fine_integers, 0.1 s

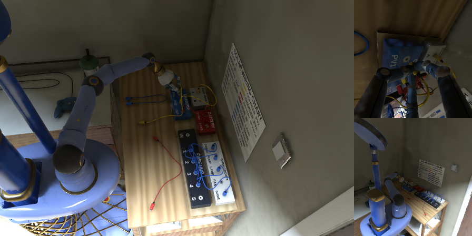R 562 470 866, 59 -17 -79, 76 -22 61, 5, tips 0 -6 143, 13 4 146, -11 3 146. Base. Camera 350 -536 2098, 12 55 -83, 99 -15 4
56208,47007,86631,20453,15438,5313,512,0,-614,14320,1340,391,14594,-1107,343,14616,0,0,0

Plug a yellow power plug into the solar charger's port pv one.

56146,46948,86451,20368,15414,5266,0,0,-64,14031,-317,-183,13702,677,-177,13616,6,5,0
